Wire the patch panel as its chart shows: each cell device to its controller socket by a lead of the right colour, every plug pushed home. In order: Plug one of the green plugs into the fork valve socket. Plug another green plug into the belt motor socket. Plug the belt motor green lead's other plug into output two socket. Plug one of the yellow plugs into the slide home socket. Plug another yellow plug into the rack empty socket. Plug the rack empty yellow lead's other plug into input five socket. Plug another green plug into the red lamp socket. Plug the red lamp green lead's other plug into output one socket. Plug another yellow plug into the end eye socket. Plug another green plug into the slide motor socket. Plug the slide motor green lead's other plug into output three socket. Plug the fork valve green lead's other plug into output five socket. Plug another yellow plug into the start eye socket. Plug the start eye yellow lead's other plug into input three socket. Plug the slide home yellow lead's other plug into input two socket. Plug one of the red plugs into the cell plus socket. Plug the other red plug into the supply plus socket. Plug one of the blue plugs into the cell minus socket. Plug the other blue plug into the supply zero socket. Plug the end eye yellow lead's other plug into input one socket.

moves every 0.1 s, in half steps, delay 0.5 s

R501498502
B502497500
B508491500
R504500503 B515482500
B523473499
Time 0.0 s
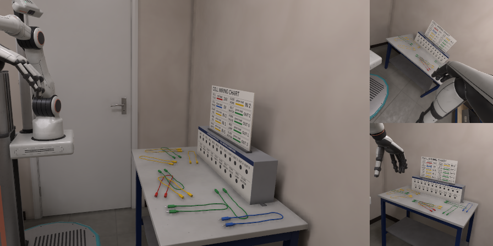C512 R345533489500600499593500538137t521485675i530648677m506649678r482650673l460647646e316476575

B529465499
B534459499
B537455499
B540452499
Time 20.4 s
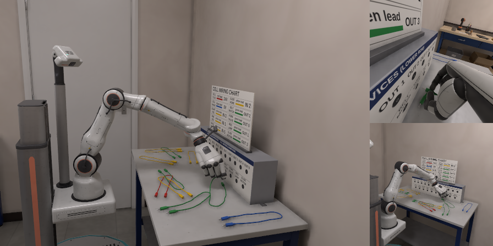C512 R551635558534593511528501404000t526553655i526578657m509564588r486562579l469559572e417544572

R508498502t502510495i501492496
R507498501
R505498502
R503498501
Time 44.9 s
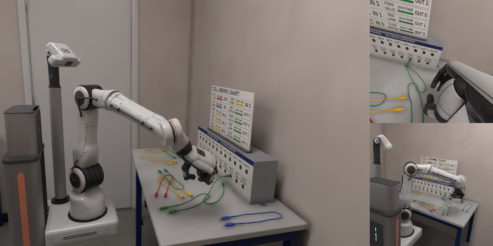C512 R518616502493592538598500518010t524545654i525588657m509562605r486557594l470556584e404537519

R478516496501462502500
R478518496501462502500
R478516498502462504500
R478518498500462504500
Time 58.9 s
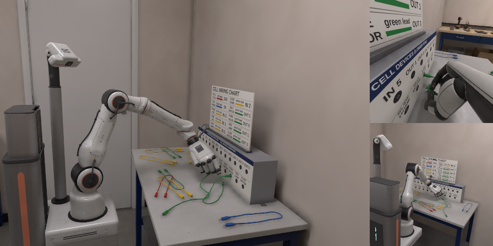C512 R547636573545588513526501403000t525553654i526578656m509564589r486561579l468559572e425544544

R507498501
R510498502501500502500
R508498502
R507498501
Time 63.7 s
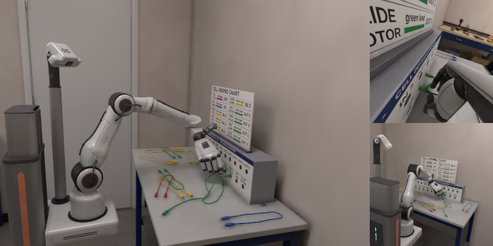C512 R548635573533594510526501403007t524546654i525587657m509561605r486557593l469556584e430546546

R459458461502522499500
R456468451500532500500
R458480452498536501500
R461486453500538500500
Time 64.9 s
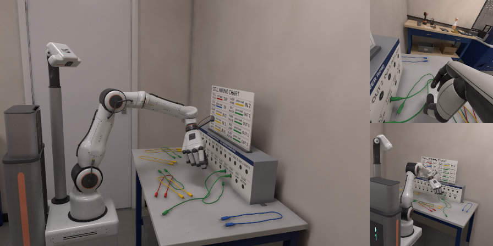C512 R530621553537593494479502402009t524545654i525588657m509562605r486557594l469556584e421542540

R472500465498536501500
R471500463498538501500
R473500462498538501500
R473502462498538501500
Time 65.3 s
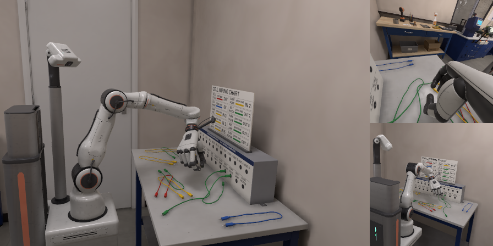C512 R522621543534592482449501414009t524545654i525588657m509562605r486557594l469556584e423542539

R473502462497536499500
R471502463497536499500
R471504463498536501500
R473504462498536501500
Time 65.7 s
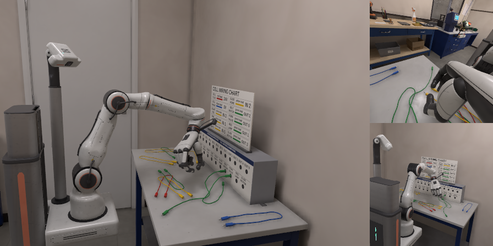C512 R515621535527592473428501431009t524545654i525588657m509562605r486557594l469556584e426543538

R472506461498538501500
R471508459498538501500
R469510460498536501500
R469512460498536501500
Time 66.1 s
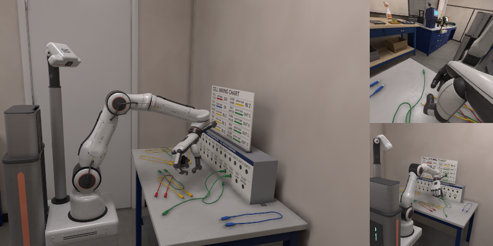C512 R509621527519592465412501453009t524545654i525588657m509562605r486557594l469556584e428544536

R470514457500536500500
R469518455500536500500
R467524456498536501500
R467530454498536501500
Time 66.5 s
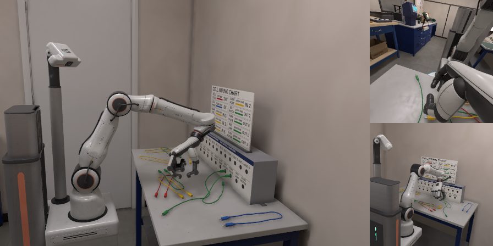C512 R502623518509591460402501480009t524545654i525588657m509562605r486557594l469556584e430544533

R469532455500532500500
R472532456500528500500
R481524469500518500500
R488518482
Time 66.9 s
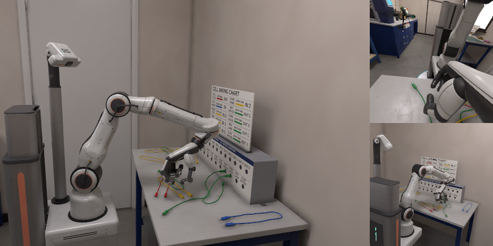C512 R495628508497591458400501508009t524545654i525588657m509562605r486557594l469556584e431544528

R493510490
R497504495500500500500
hold
R497500499
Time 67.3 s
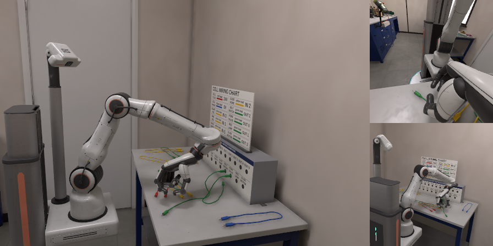C512 R489635499488591459404500529009t524545654i525588657m509562605r486557594l469556584e433545523

R497500499
hold
hold
hold
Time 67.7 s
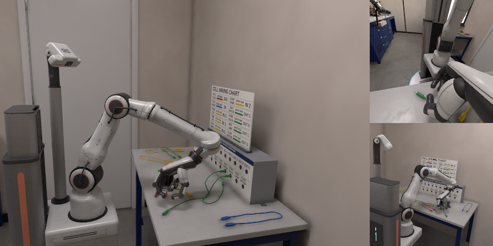C512 R489636498488591460404500530009t524545654i525588657m509562605r486557594l469556584e433545523

R497506490
R494514480
R490528469
R487536464500502500500
R491536471
R494530485
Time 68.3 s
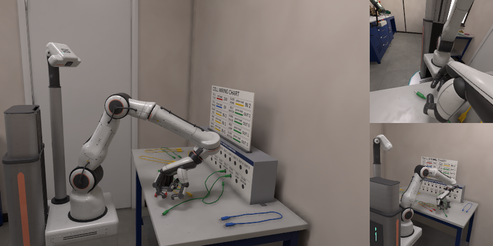C512 R488637498488591460404500529009t524545654i525588657m509562605r486557594l469556584e433545523

R497522495
R499516498
hold
R497500499
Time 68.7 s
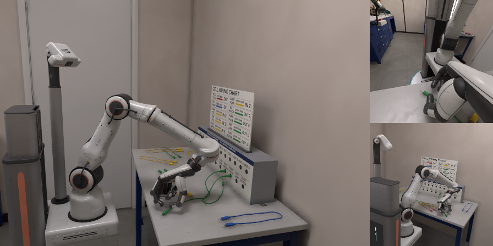C512 R486645490487591460405500531009t524545654i525588657m509562605r486557594l469556584e435546520

R497500499
hold
hold
R500502500t500499501i499500500
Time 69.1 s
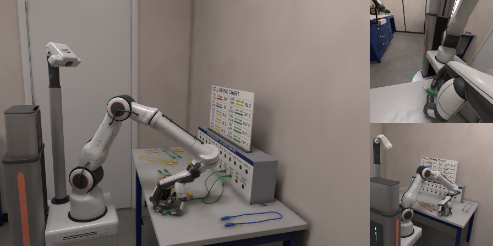C512 R486648489487590459405500531008t525545654i525588656m509562605r486557594l469556584e436547520

R500504500
hold
R497504499i499501501
hold
Rt499498501
Rt499502501i500498501
Rt499504501i500496501
Ri500496500
Rt500503500i501495500
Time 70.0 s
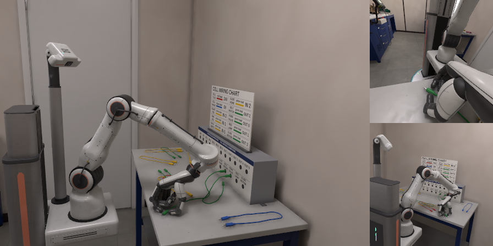C512 R486648489488591460405500530008t525546654i525587656m509562605r486557594l469556584e436546520

Rt499503500i500495500
Ri500495500
Rt499498500i500500501
Rt500505498i501494497m500500499r500500498l501500499
Rt501513494i503487493m500500496r500500496l501501496
Rt502520490i504482489m500500495r500500496
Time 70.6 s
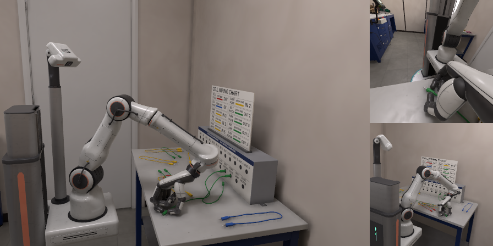C512 R486648489488591460405501530000t525550654i526582656m509561605r486557594l469556584e436546520

Rt502518491m500500495r500500496l501501496
R498502501t503519491i504482490m500500495r500500496l501501497
Rm500500496r500501496l501501497
Rm500500496r500501496l500501497
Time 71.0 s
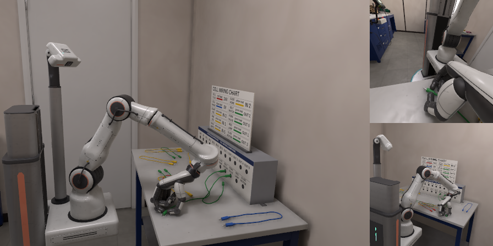C512 R486649489488591460405500530000t525552653i527579655m509561603r486557591l470556583e436546520

Rm500500496r500501496l500501497
R498502501m500500496r500501496l500501497
R498494501m500501496l500501497
R499482503r499501497
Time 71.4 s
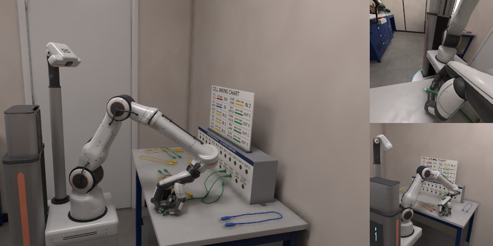C512 R486649489488591460405500530000t525552653i526578656m509562596r486557586l470558578e436546520

R505464509500496500500t503518492i503484491m500502498r499502498l500500498
R511448517498490501500t502513494i502488494m500502498r499502498l500500498
R520438528496480500500t502509496i500492496m500501497r500502498l500501498
R525440539494470501500t502511494i499490494m500501499r500502499l500500499
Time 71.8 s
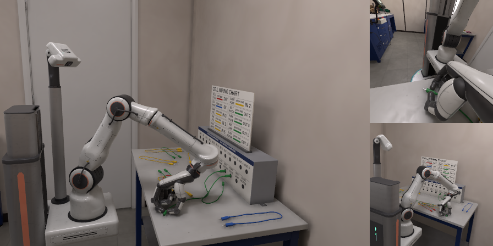C512 R486648489487591460405500530000t524552653i526578656m509562591r486558582l469559574e436546520

R527448542492464502500t503513493i503488493l501500500
R529454541492464502500t503515492i503486492m500500501
R530462543494462501500t503517491i503484490l501500501
R527468542493462499500t503519490i502482489
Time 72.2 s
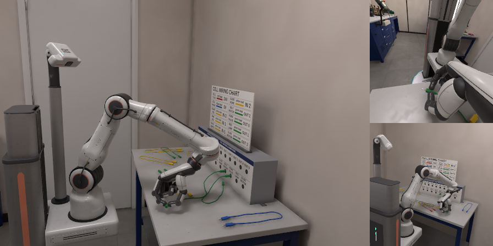C512 R489638493491590458402501522000t524552654i526578656m509564588r486560579l468560571e432545523

R527472542492462498500
R529476541494462497500i504483489
R528482539495462498500
R525484539495464498500
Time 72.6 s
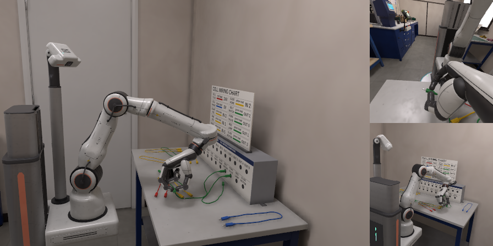C512 R496628502503588453400500494000t525553654i526578656m509564588r486562579l469560571e429543528

R525486539494464497500t503517491i503485491
R525490539495464496500t504519490i504483489
R527492538495462496500
R527492538495462496500
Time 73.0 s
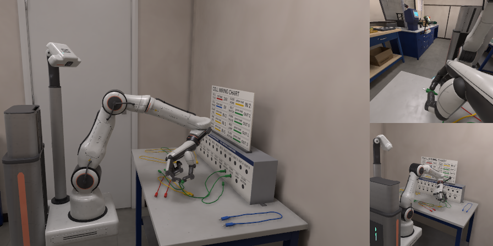C512 R503622511518586452406500465000t525553654i526578656m509564588r486562579l469560572e425542532

R523494535497464495500
R525494534497462495500
R526492536497462495500
R526494536499462494500
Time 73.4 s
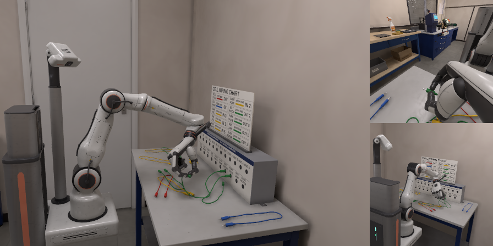C512 R510620520533583455420500440000t525553654i526578656m509564588r486562579l469560572e421541535

R526492536499462494500
R526492536500462496500
R529492537499462494500
R531492536499462494500
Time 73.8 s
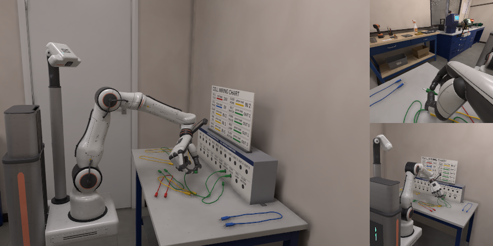C512 R516619528546581463437500423000t525553654i526578656m509564588r486562579l469560572e417540535

R531488536499462494500
R531486538501462493500
R532484539502462495500
R535482540502462495500
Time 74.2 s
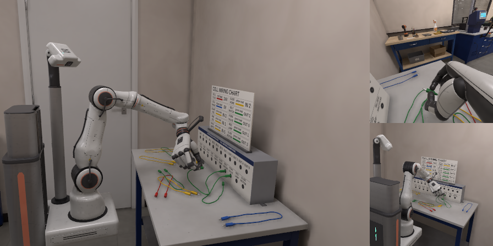C512 R524617538559578478464501407000t525553654i526578656m509564588r486562579l469560572e411538534

R541484542501460493500
R545488542503462494500
R550498539503468494500
R550508530502476495500
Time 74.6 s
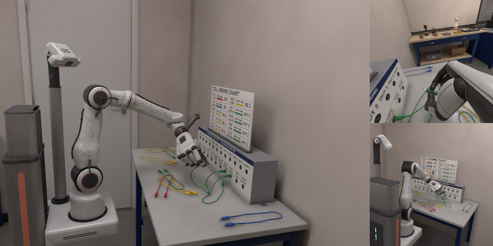C512 R532615548566575495492501400000t525553654i526578656m509564588r486562579l469560572e406538531

R537514519501486497500
R523510508
R512506501
R506504499t504518491i503485491
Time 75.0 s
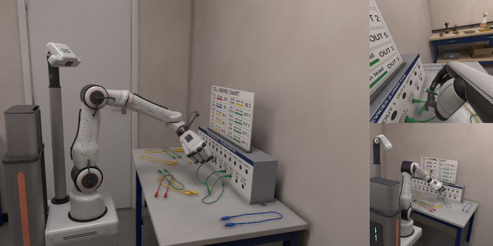C512 R542613559567573514520501402000t525553654i526578656m509564588r486562579l469560572e405537530

R504502498t504513493i503488493m500500499l500500499
Rt503509496i501493496r499501498
Rt503508496r500500499
R499498498l501500501
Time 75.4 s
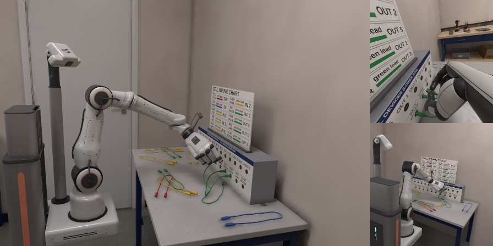C512 R548615562567572519526501403000t525553654i526578656m509564588r486562579l469560572e409538532

Ri501494497m500500501r500500501
hold
hold
R502498499498500510500
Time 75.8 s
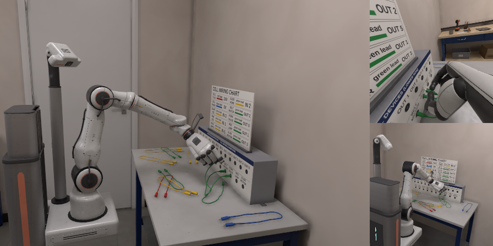C512 R549616562567572519526501403000t525552654i526578656m509564588r485562578l468560571e409538533

R504496500494498519500
R505496502494498523500t502509495i501493496
R504496500494500523500t502508496
R504496500493498522500t502509495
R505496502495498521500t503511494i502491495
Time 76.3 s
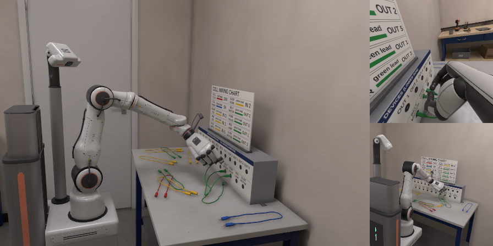C512 R549616562567572519526501403000t526552654i526578656m509564588r486562579l469560572e409538533

R505496502494500519500
R505496502494500519500t502509495i501493496
R504496500495498516500t502508496
R504496500497498515500t502510495i501492496
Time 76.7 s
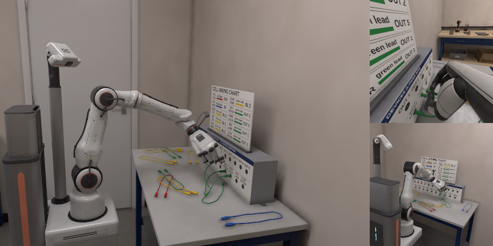C512 R549616562553584515526501404000t526552654i526578656m509564588r486562579l469560572e415540536

R504496500496500514500
R504498500497500511500i501493496
R505498502498500505500t502508496i501494497
R507498501499500503500
